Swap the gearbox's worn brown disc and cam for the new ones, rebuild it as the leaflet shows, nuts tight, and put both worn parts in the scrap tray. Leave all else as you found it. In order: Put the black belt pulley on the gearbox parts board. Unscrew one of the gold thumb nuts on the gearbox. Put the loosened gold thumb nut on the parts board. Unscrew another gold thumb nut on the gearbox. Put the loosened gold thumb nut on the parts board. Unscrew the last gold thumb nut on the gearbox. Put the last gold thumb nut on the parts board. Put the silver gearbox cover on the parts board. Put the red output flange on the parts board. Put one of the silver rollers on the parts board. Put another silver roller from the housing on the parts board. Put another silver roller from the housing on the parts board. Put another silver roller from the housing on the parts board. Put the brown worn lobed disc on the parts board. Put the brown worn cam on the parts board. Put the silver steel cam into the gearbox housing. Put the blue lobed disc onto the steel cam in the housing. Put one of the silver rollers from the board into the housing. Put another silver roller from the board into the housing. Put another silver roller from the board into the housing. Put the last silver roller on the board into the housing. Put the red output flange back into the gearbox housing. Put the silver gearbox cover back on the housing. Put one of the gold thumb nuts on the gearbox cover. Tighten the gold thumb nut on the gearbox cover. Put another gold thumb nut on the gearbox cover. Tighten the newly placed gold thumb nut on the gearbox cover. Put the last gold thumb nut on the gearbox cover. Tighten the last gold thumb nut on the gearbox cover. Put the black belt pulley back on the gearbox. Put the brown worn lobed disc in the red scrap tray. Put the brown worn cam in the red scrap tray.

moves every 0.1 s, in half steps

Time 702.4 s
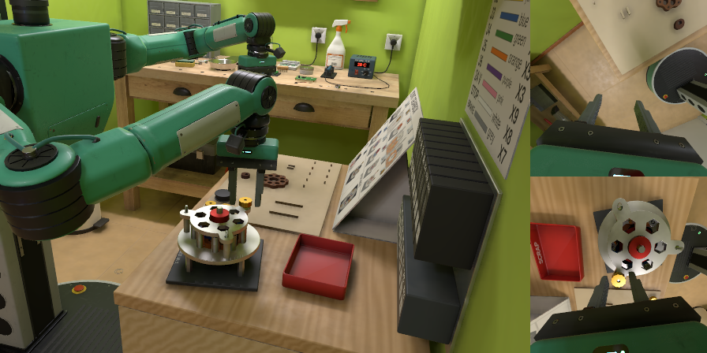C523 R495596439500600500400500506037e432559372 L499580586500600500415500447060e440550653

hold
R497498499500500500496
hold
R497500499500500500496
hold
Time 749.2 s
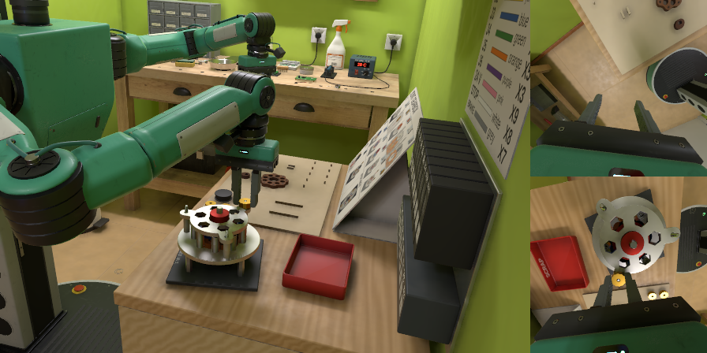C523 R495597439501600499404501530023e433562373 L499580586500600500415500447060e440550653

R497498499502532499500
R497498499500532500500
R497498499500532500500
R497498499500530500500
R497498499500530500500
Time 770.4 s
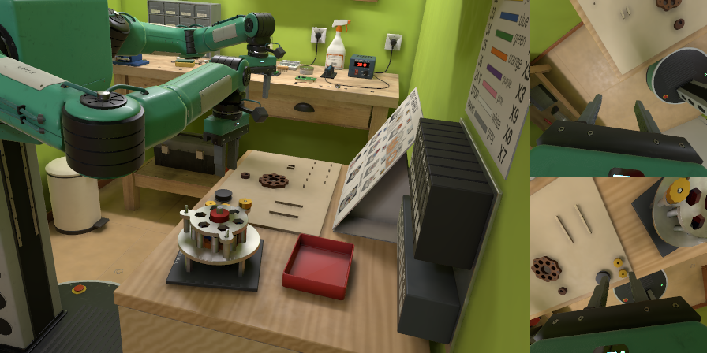C523 R484596475500600500454500411037e446546390 L499580586500600500415500447060e439549652

R499520503500452500500
R498514501500464500500
R498508501500476500500
R497504499500488500500
R497500499
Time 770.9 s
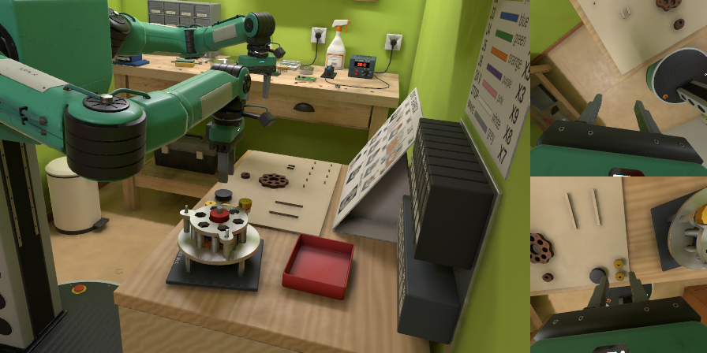C523 R484600476500600500477500403037e446548391 L499580586500600500415500447060e439549652

hold
hold
R497506499
R497514499
R497524499
R497530499
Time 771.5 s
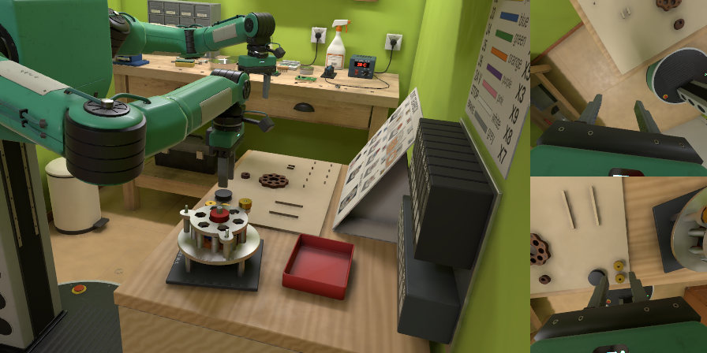C523 R484602476500600500476500403037e446549391 L499580586500600500415500447060e439549652

R496534499502498499500
R497534499
R497534499
R497534499
R498534501
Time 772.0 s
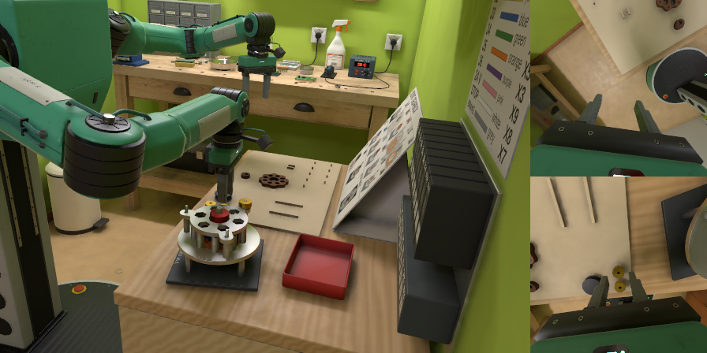C523 R483613476500600501477500403037e445554391 L499580586500600500415500447060e439549652

R498532501
R498528501
R497524499
R499518498
R499510498
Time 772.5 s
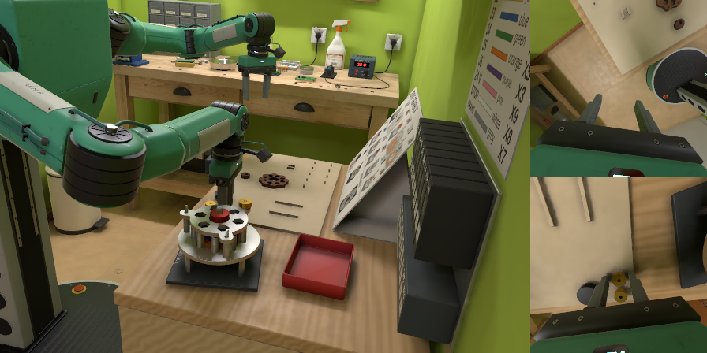C523 R484620476500600501477500403037e445558391 L499580586500600500415500447060e439549652

R497504499
hold
hold
hold
R497498499499500498496
hold
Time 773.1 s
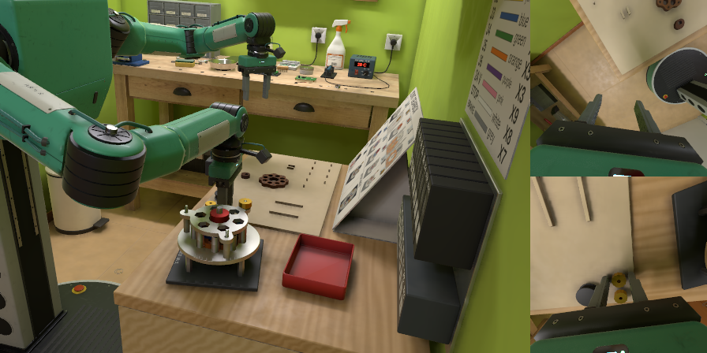C523 R483620476501600500477500403033e445558391 L499580586500600500415500447060e439549652

R497498499500500500496
R499498498500500500496
R500498500500500500496
R498498501500500500496
R497498499500500500496
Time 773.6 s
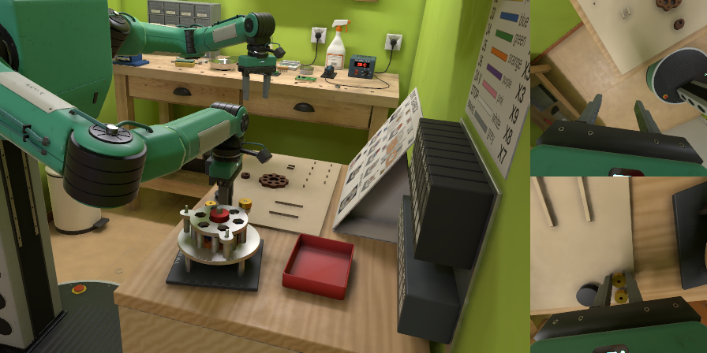C523 R484620476500600500477500403024e445558392 L499580586500600500415500447060e439549652

R497498499500500500496
hold
R497498499500500500496
R497498499500500500496
hold
R497498499500500500505
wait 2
R497482499
R497462499
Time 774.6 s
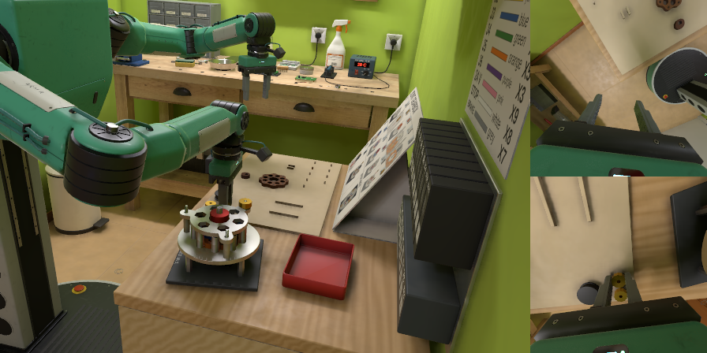C523 R483619476500600500477500403023e445558392 L499580586500600500415500447060e439549652

R499440496
R501426489
R501420483
R501420477
R504420473
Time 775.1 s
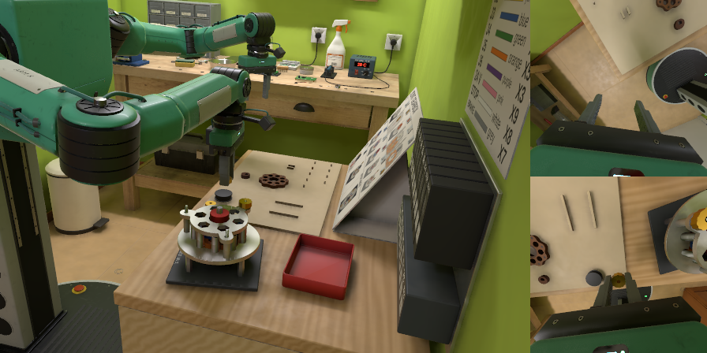C523 R484599472500600500477500403023e445548388 L499580586500600500415500447060e439549652

R504422469
R505432458
R505446446
R505466433
R504484423
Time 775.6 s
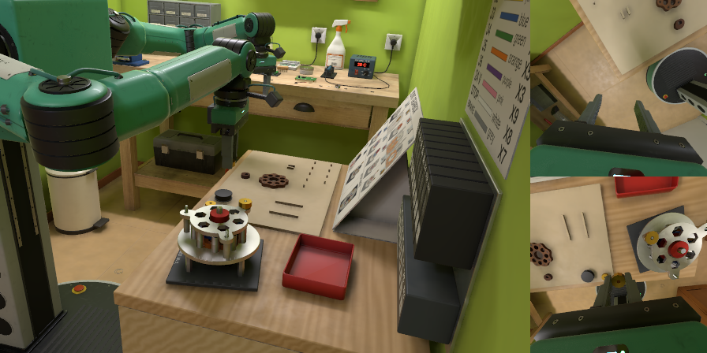C523 R486585459500600500477500403023e440540380 L499580586500600500415500447060e439549652

R502494419
R501494420
R501494420
R500494418
R500496418
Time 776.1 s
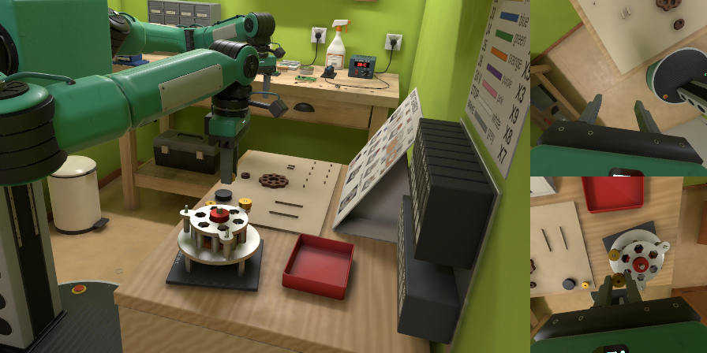C523 R487584438500600500477500403023e428540368 L499580586500600500415500447060e439549652

R500496418
R502496417
R502496417
R502498417
R502504423
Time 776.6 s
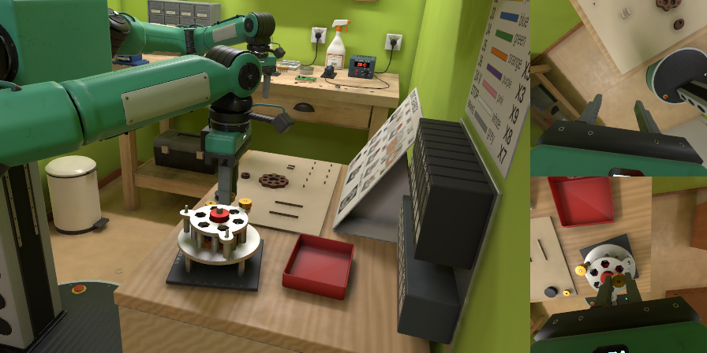C523 R488584416500600500477500403023e416539359 L499580586500600500415500447060e439549652

R500522449
R499540477e487508494
R498540494 Le505504496
R497528499
R498516501
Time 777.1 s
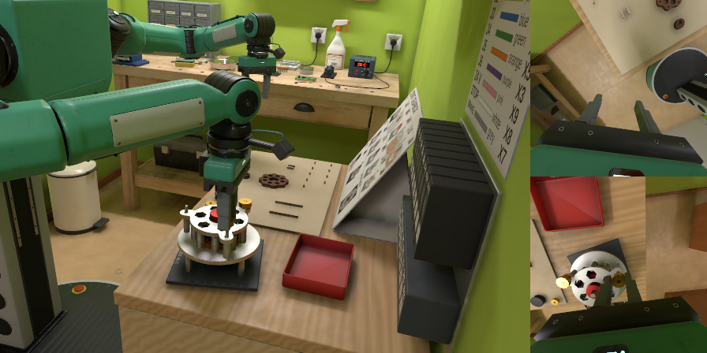C523 R488592411500600500477500403023e412542357 L499580586500600500415500447060e439550652

hold
hold
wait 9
R496500501
R496502501
R497502499500502500500
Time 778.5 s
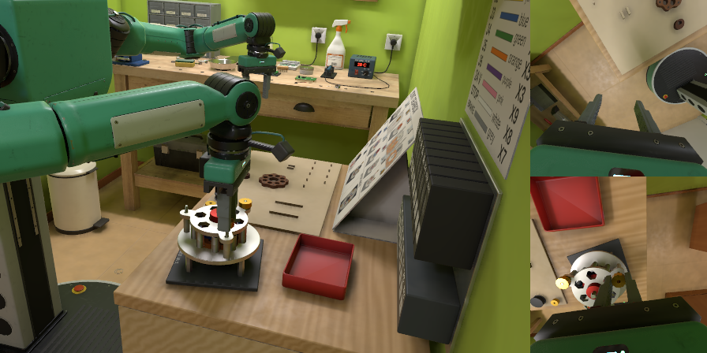C523 R488593412500600500477500403023e412543357 L499580586500600500415500447060e439550652

R497502499
R497502499
R498502501
R498502501
hold
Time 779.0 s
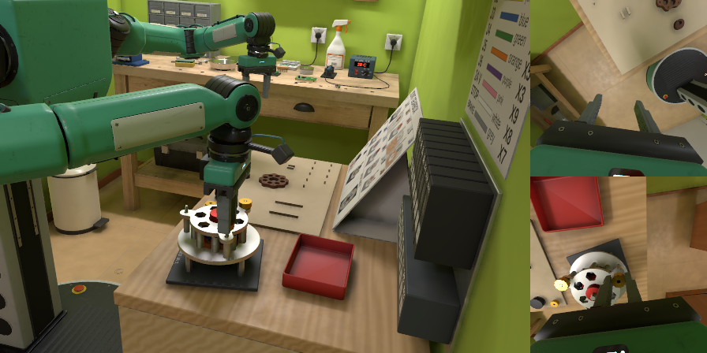C523 R488594412500600500476500403023e412543357 L499580586500600500415500447060e439550652

R497502499
hold
R497504499
R497498499
hold
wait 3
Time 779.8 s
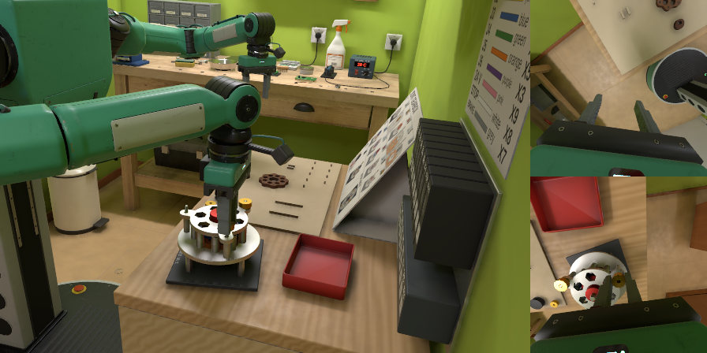C523 R488594411500600500476500403023e412543357 L499580585500600500415500447060e439550652

hold
R496498501
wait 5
R498500501
hold
R497502499
hold
R497502499
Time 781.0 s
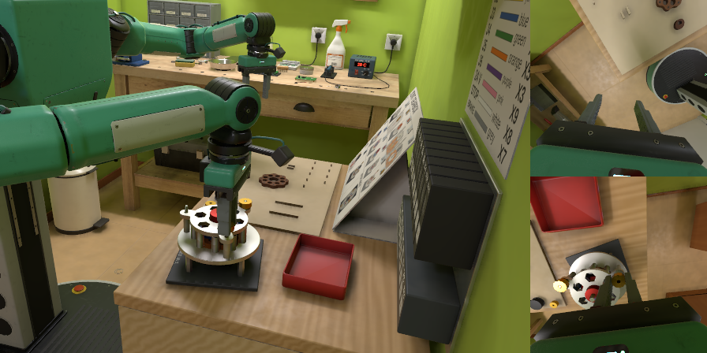C523 R488595411500600500476500403023e412543357 L499580586500600500415500447060e439550652

hold
R498502501
hold
R497502499
hold
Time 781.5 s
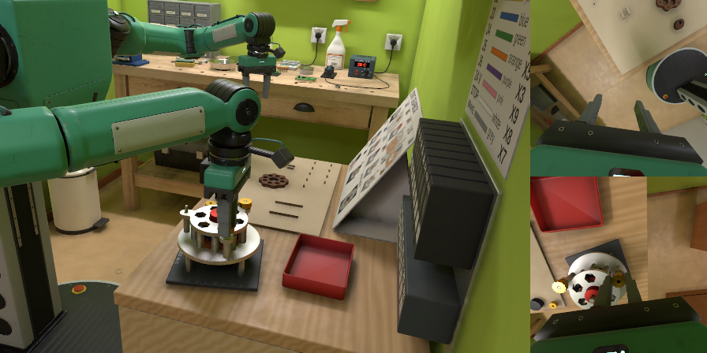C523 R488595411500600500476500403023e412544357 L499580586500600500415500447060e439550652

R497500499
R498500501
hold
R498502501
hold
hold
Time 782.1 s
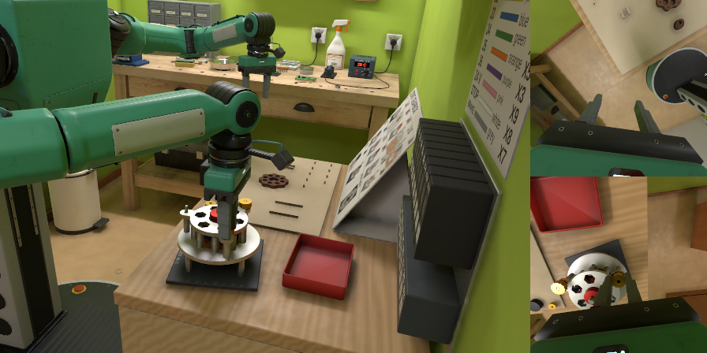C523 R488596411500600500476500403024e412544357 L499580585500600500415500447060e439550652

R497498499
hold
hold
hold
hold
hold
R498498501500500500490
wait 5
R496500501
hold
R497500503
hold
hold
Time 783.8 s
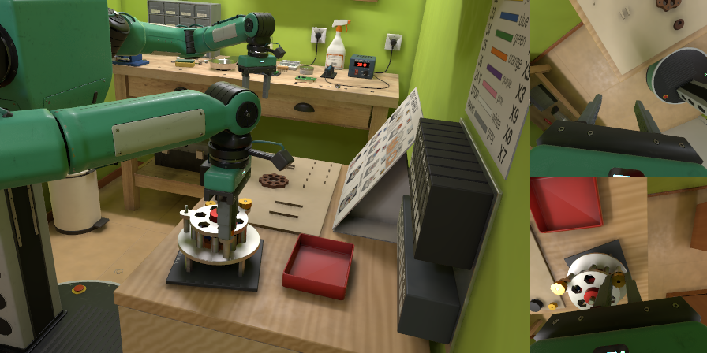C523 R488596411500600500476500403023e412544357 L499580585500600500415500447060e439550652

R497500503502500499505
hold
hold
hold
R497500503500498500500
hold
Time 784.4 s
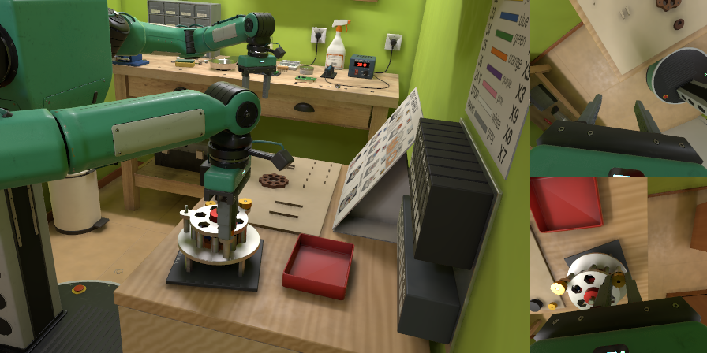C523 R488596411500600500477500403023e412544357 L499580585500600500415500447060e439550652

R497500503500500500500
hold
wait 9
R497500503500506500500
R497500503500518500500
R497500503500528500500
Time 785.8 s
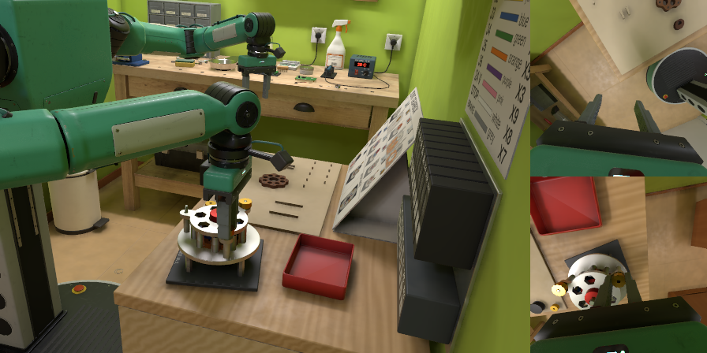C523 R488596411500600500471500404023e412544357 L499580585500600500415500447060e439550652

R497500503500532500500
R497500503500532500500
R497500503500532500500
R497500503500532500500
R497500503500532500500
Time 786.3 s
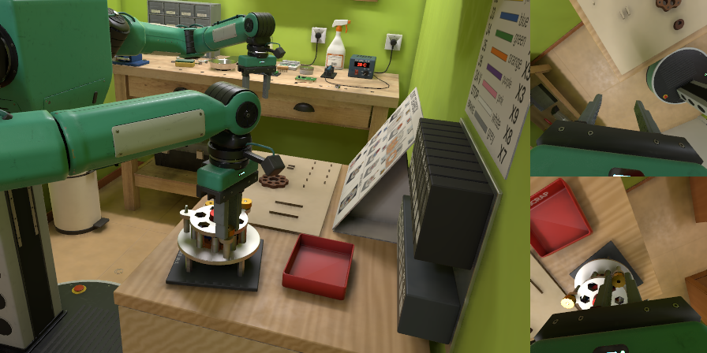C523 R488596411500600500445500417023e412545357 L499580585500600500415500447060e439550652

R497500503500532500500
R497500503500532500500
R497500503500534500500
R497500503500534500500
R497500503500532500500
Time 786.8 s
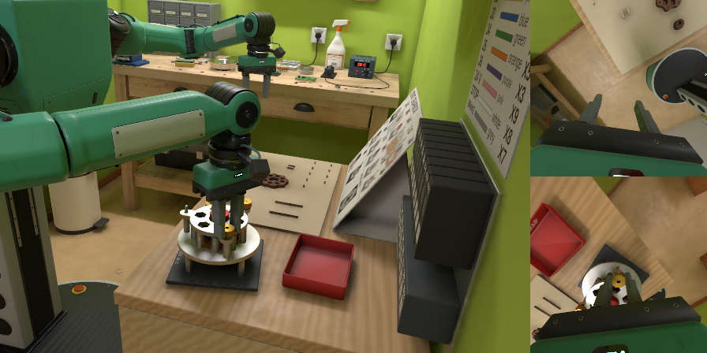C523 R488596411500600500423500436023e412545357 L499580585500600500415500447060e439550652

R497500503500532500500
R497500503500532500500
R497500503500532500500
R497500503500532500500
R497500503500532500500
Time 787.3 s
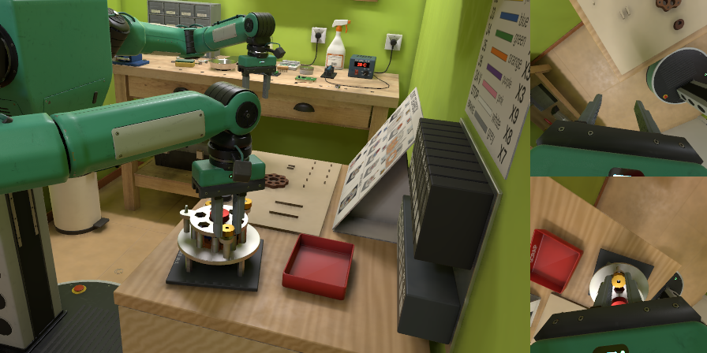C523 R488596411500600500408500461023e412546357 L499580585500600500415500447060e439550652

R497500503500524500500
R497500503500512500500
hold
hold
R497500503500506500500
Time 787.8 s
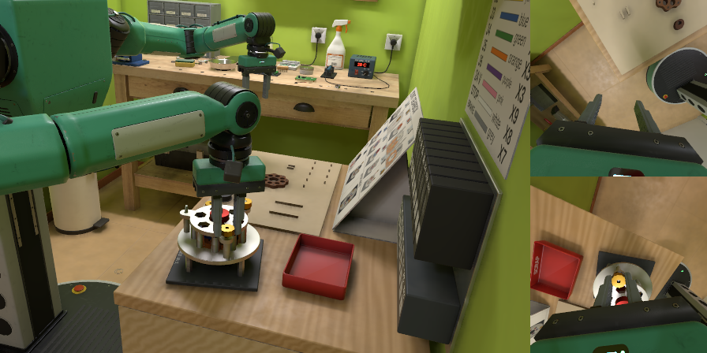C523 R488596411500600500404500471023e412546357 L499580585500600500415500447060e439550652

R497500503502532499500
R497500503502560499500
R497500503500574500500
R497500503500578500500
R497500503502578499500
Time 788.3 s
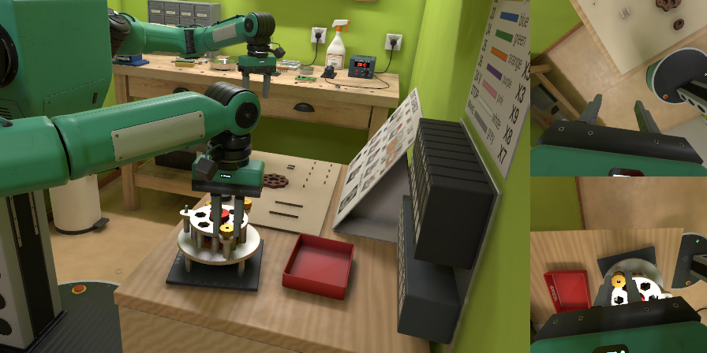C523 R488596411500600500402500521023e412547358 L499580585500600500415500447060e439550652

R497500503502578499500
R497500503500580500500
R497500503500580500500
R497500503502578499500
R497500503502578499500
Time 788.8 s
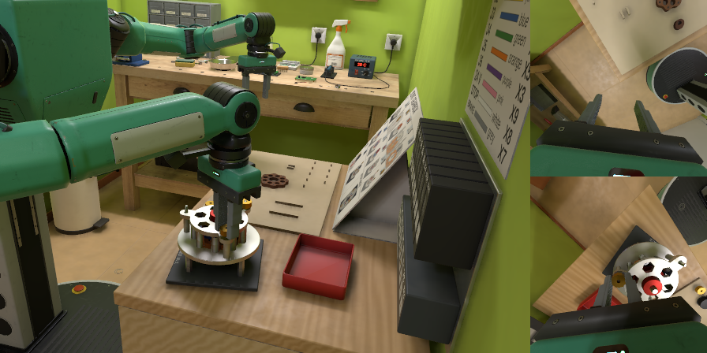C523 R488596411500600500440500580023e412549358 L499580585500600500415500447060e439550652

R497500503502578499500
R497500503502578499500
R497500503500578500500
R497500503500580500500
R497500505502580499500
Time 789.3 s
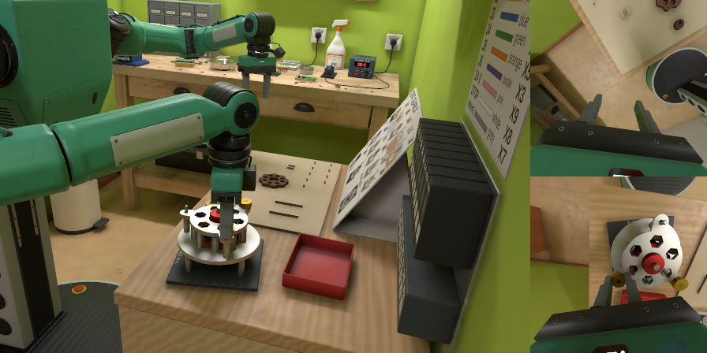C523 R488596411500600500507500600023e412551358 L499580585500600500415500447060e439550652

R497500503502578499500
R497500503502578499500
R497500503502578499500
R497500505502578499500
R497500505502578499500
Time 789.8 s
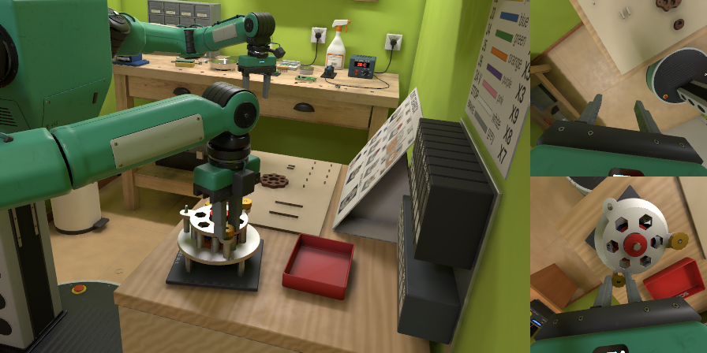C523 R488596411501600500570500571023e412553358 L499580585500600500415500447060e439550652

R497500505502578499500
R497500505502578499500
R497500505502580499500
R497500505502580499500
R497500503502578499500
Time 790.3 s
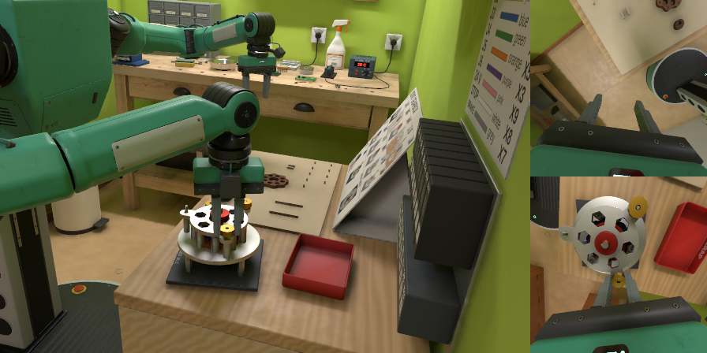C523 R488596411500600500600500508023e412555359 L499580585500600500415500447060e439550652

R497500503502578499500
R497500503502574499500
R497500503502546499500
R497500505502518499500
hold
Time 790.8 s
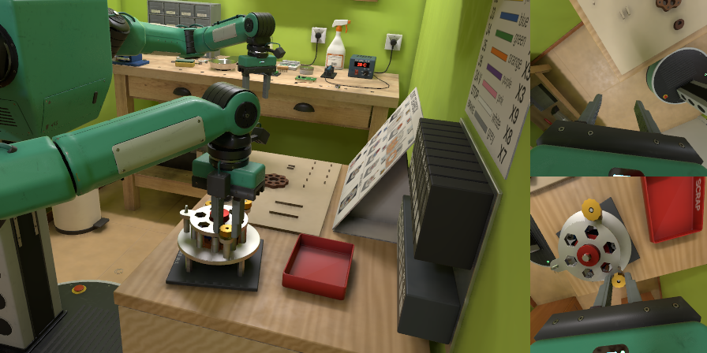C523 R488596411500600500592500460023e412556359 L499580585500600500415500447060e439550652

hold
R498498501500500500514
hold
hold
hold
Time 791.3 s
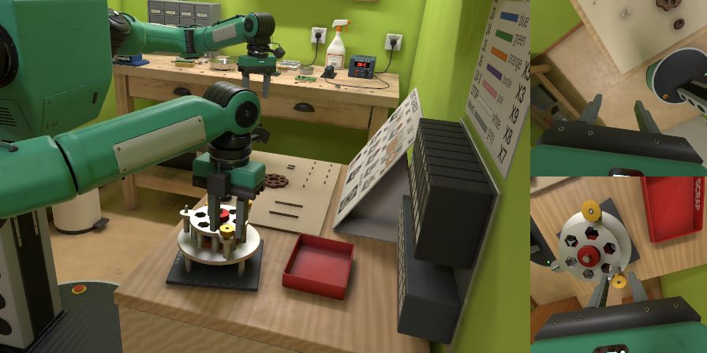C523 R488596412500600499592500460037e412556359 L499580586500600500415500447060e439550652

hold
hold
hold
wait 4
R497498499500486500500
R497498499500462500500
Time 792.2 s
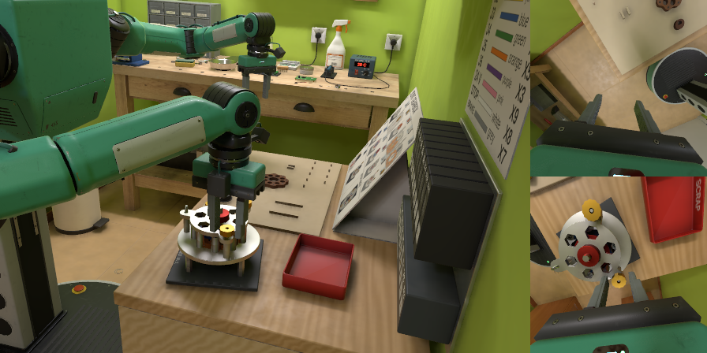C523 R488596412500600500592500461037e412556359 L499580586500600500415500447060e439550652

R497498499500444500500
R497498499500436500500
R497500499499436498500
R497500499499438498500
R497498499500438500500
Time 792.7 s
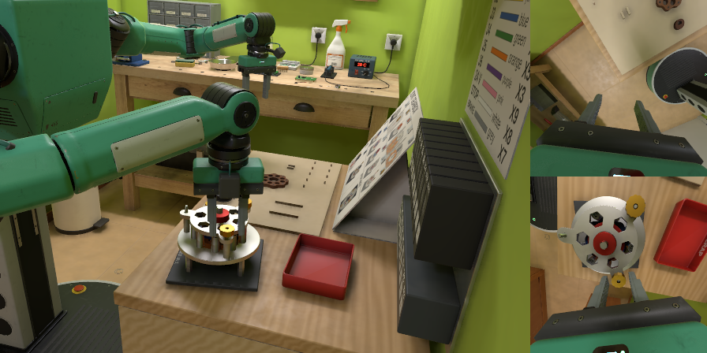C523 R488596411501600499598499517037e412555359 L499580586500600500415500447060e439550652

R500498500500436500500
R500498500500436500500
R497498499500436500500
R497498499500438500500
R497500499500438500500
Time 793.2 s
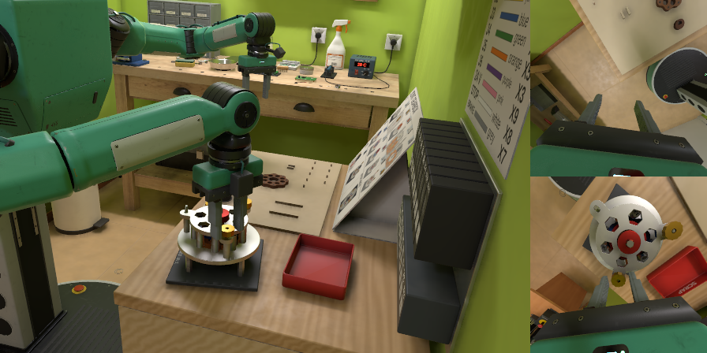C523 R488596411501600500573500569037e412554359 L499580586500600500415500447060e439550652

R498498501500438500500
R498498501499436498500
R498498501499436498500
R497498499500438500500
R497498499500438500500
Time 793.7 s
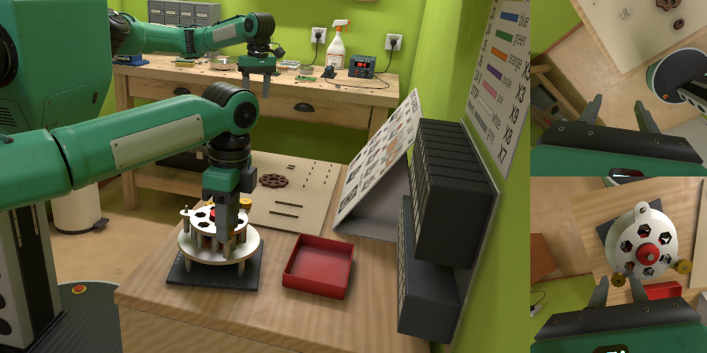C523 R488596411501600500523500597037e412553358 L499580586500600500415500447060e439550652

R497500499500436500500
R496500499500436500500
R497498499500438500500
R498498501500438500500
R498498501500436500500
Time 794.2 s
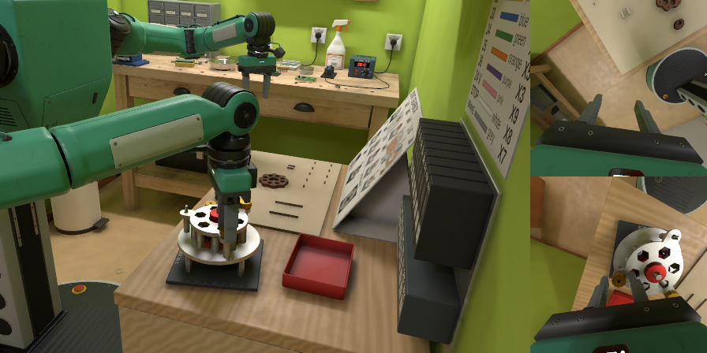C523 R488596411501600500466500594037e412552358 L499580586500600500415500447060e439550652

R498498501500436500500
R497498499500438500500
R497498499500438500500
R497498499500436500500
R498498501502436499500
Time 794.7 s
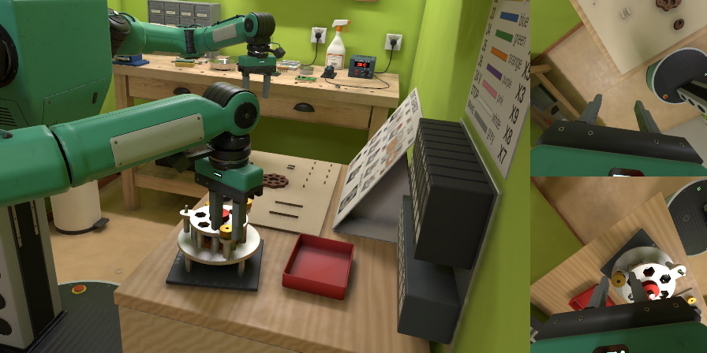C523 R488596411500600500420500559037e412551358 L499580586500600500415500447060e439550652

R498498501502450499500
R497500499500476500500
hold
hold
R498498501
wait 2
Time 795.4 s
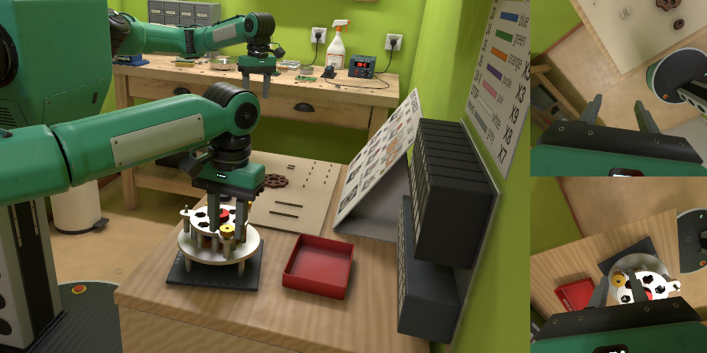C523 R488596411500600501408500540037e412551358 L499580586500600500415500447060e439550652

hold
R497498499499500498496
hold
R498498501500500500496
hold
R500500500500500500496
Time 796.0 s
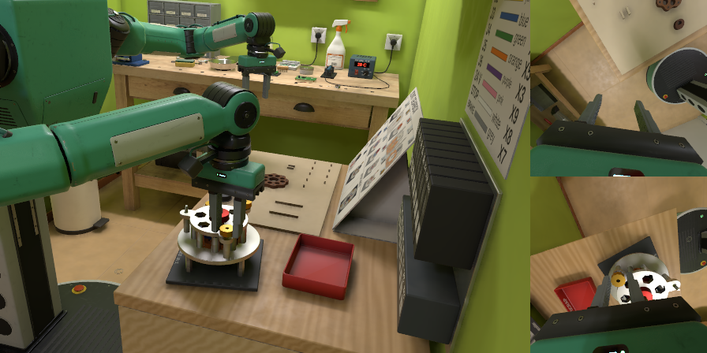C523 R488596412500600501408500540030e412551358 L499580586500600500415500447060e439550652

hold
R497498499500500500496
hold
R497498499500500500496
hold
R497498499500500500496
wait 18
R497498499500518500500
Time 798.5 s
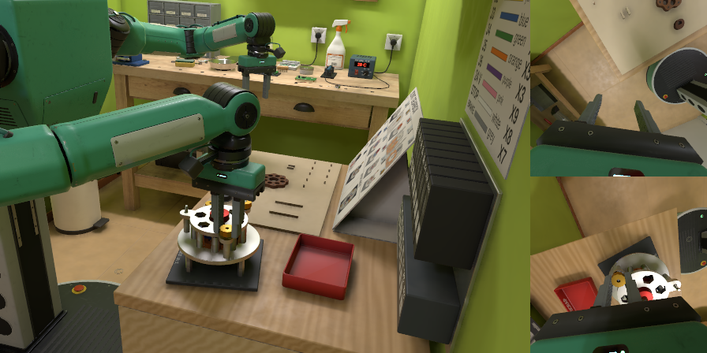C523 R488596412500600501408500540024e412551358 L499580586500600500415500447060e439550652

R497498499500550500500
R497498499500572500500
R497498499500580500500
R497498499500582500500
R497498499502582499500
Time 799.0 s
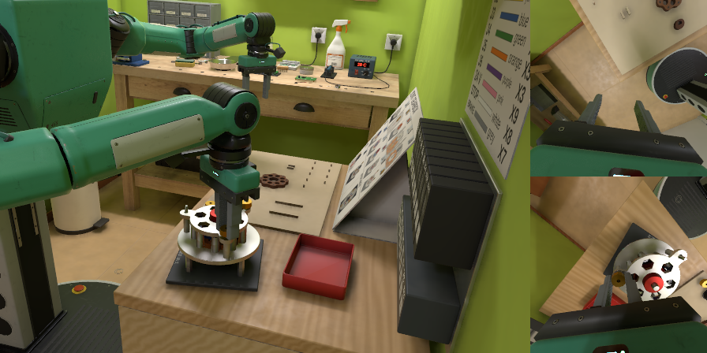C523 R488596411501600500448500585024e412552358 L499580586500600500415500447060e439550652

R497498499502582499500
R498498501500582500500
R498498501500582500500
R498498501500580500500
R497498499500580500500
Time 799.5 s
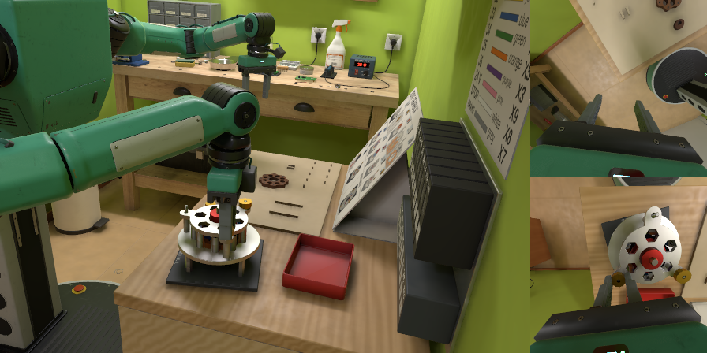C523 R488597411501600500512500599024e412554359 L499580585500600500415500447060e439550652

R497498499502582499500
R497498499502582499500
R497498499500582500500
R498498501500582500500
R498498501502582499500
